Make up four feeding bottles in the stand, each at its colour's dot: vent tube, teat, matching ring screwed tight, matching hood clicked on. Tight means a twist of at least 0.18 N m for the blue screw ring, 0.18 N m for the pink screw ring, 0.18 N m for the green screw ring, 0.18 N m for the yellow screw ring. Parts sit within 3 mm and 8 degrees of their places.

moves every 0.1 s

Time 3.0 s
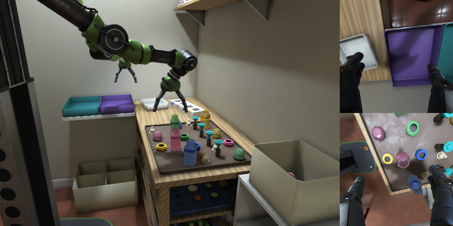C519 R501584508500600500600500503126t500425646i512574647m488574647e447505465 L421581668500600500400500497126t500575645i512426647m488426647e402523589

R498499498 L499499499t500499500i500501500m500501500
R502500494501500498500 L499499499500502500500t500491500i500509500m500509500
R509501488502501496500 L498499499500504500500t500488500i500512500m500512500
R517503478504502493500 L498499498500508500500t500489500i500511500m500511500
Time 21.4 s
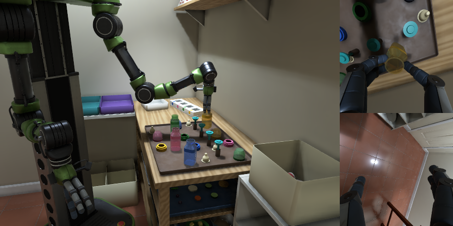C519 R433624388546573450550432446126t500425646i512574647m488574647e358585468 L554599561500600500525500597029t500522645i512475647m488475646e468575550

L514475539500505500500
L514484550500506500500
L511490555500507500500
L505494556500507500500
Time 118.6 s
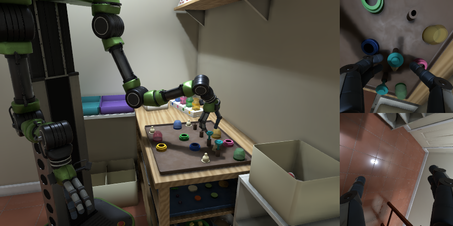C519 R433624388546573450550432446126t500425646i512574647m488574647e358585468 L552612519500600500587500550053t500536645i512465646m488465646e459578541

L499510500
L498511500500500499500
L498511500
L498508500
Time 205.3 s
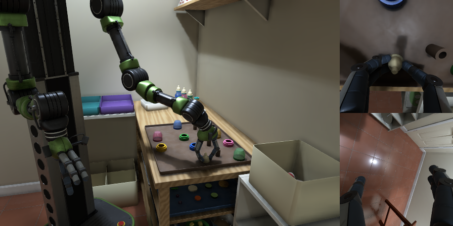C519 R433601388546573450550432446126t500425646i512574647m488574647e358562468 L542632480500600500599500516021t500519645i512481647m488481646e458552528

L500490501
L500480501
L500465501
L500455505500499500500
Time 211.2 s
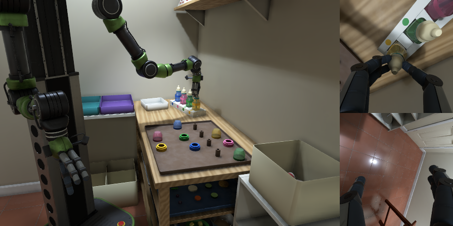C519 R433601388546573450550432447126t500425646i512574647m488574647e358562468 L548600644500600497543502590020t500519645i512482646m488481646e467547582

hold
L499501499
hold
L498501499
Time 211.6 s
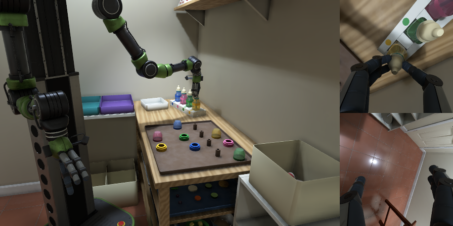C519 R433601388546573450550432447126t500425646i512574647m488574647e358562468 L548601644500600497543502590020t500519645i512482646m488481646e467547582

hold
L498500499
L499500500
L499501500
hold
L498501499
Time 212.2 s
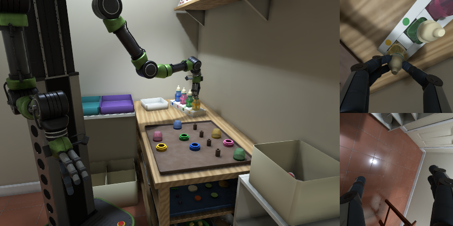C519 R433601388546573450550432447126t500425646i512574647m488574647e358562468 L548601644501600497543502590020t500519645i512482646m488481646e467548582

L499499500
hold
L499499500
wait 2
L498499499
Lt500495499i500505499m500506499
Lt500499500i500501500m500502500
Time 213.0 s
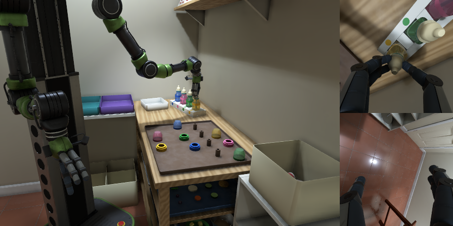C519 R433601388546573450550432447126t500425646i512574647m488574647e358562468 L548601644500600497543502590021t500519645i512482646m488481647e467548582

Lt500501500i500499500m500499500
Lt500502500i500498500m500498500
Lt500503500i500496500m500496500
Lt500504500i500495500m500495500
Lt500513500i500486500m500487500
Lt500520500i500480500m500480500
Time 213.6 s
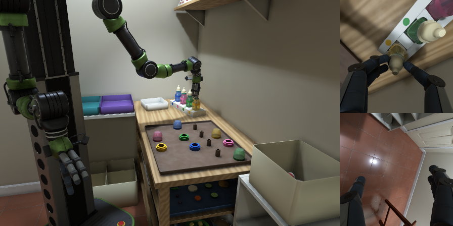C519 R433601388546573450550432447126t500425646i512574647m488574647e358562468 L548602644500600497543502590033t500525646i512476647m488475647e467548582

Lt500518500i500482500
hold
hold
hold
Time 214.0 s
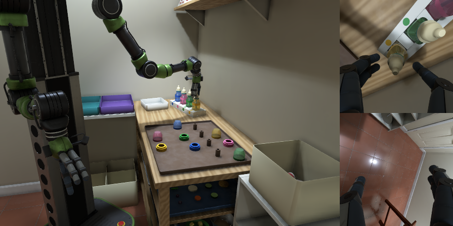C519 R433601388546573450550432447126t500425646i512574647m488574647e358562468 L548601644500600497543502590067t500543646i512459647m488458647e467548582

L499496500
L499488500
L498477498
L497465494
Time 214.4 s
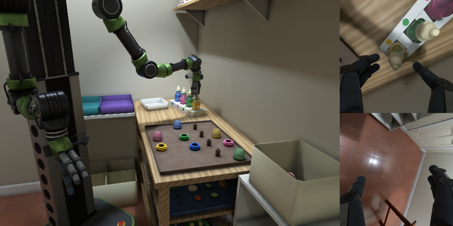C519 R433601388546573450550432447126t500425646i512574647m488574647e358562468 L548597643501600497543502590068t500543646i512458647m488458647e467548582

L495460486500501500500
L492468470500502500500
L488481453500503500500
L485493442500504500500
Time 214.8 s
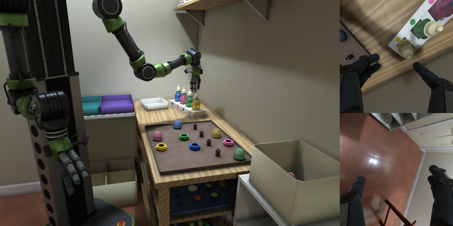C519 R433601388546573450550432447126t500425646i512574647m488574647e358562468 L545588633501600498545502589068t500543646i512458647m488458647e464550578

L483499438500505501500
L483501437500506501500
L483501437500506500500
L483501437500506500500
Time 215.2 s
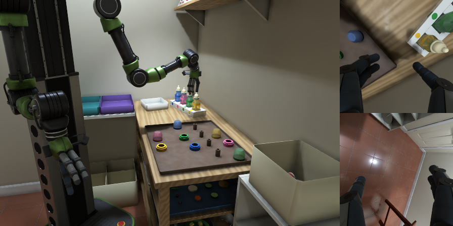C519 R433601388546573450550432447126t500425646i512574647m488574647e358562468 L540588612501600499550501586068t500543646i512458647m488458647e455557568

L482501437500507500500
L483502436500508500500
L483503435500509500500
L483502436500509500500
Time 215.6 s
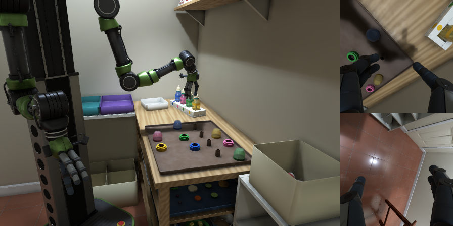C519 R433601388546573450550432446126t500425646i512574647m488574647e358562468 L534589591501600500558500581068t500543646i512458647m488458647e445560559

L483501437500510500500
L484500438500510501500
L484500438499511501500
L485500437499512500500
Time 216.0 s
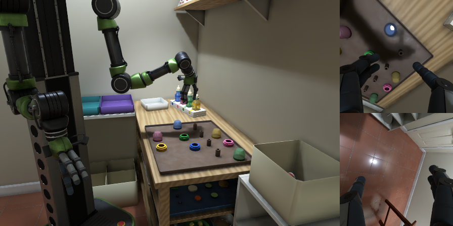C519 R433601388546573450550432446126t500425646i512574647m488574647e358562468 L529589570500600500567500574068t500543646i512458647m488458647e436562555

L485501437499513500500
L484501437500513500500
L483501438500513500500
L484503443500512500500
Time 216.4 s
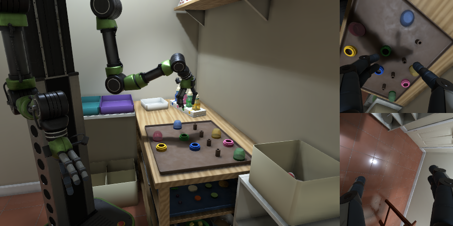C519 R433601388546573450550432446126t500425646i512574647m488574647e358562468 L524590551500600501577499564068t500543646i512458647m488458647e430563553

L486505452499511500500
L490509467499508500500
L494512481
L497510492
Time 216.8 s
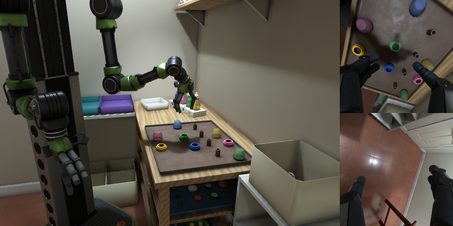C519 R433601388546573450550432446126t500425646i512574647m488574647e358562468 L521592538500600501583499556068t500543646i512458647m488458647e428563553

hold
hold
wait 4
L500500501
hold
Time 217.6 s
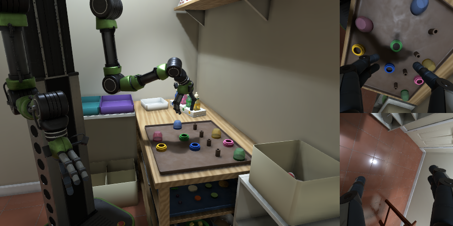C519 R433601388546573450550432446126t500425646i512574647m488574647e358562468 L521594537500600500583500556068t500543646i512458647m488458647e427563553

hold
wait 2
R499502500 L499502501
R499507500e500508500 L499507501e501508500
R499515501e500516500 L499515501e501516500
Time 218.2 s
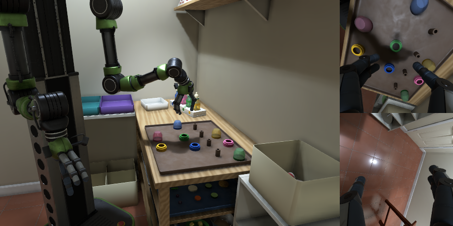C519 R433602388546573450550432447126t500425646i512574647m488574647e358563468 L521595537500600500583500556068t500543646i512458647m488458647e427563553

R499524501e500524500 L499524500e500524500
R499530501e500527500 L499531500e499527500
R499532500e500528500 L499532500e499528500
R499531500e500528500 L499531500e500528500
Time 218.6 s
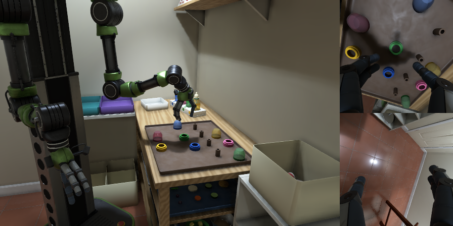C519 R433611388546573450550432446126t500425646i512574647m488574647e358571468 L521604537500600500583500556068t500543646i512458647m488458647e427572553

R499528500e500528500 L499527500e500528500
R499528501e500528500 L499527500e501528500
R499527501e500528500 L499527501e501528500
R500527501e500528500 L499527501e501528500
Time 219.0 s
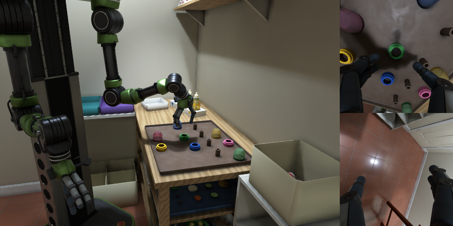C519 R433620388546573450550432446126t500425646i512574647m488574647e358580469 L521613537500600500583500556068t500543646i512458647m488458647e427581553

R500527500e501528499 L499527501e501528500
R499524500e501528499 L499524500e501528500
R499519500e501526499 L499519500e503526499
R499511500e501518499 Le503517499
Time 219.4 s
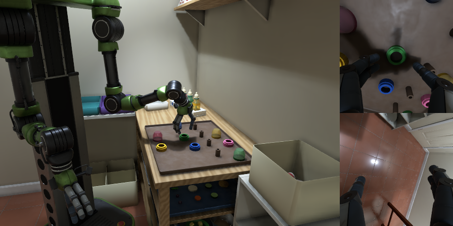C519 R433630388546573450550432446126t500425646i512574647m488574647e358590468 L521622537500600500583500556068t500543646i512458647m488458647e427590553

hold
hold
L499501501
hold
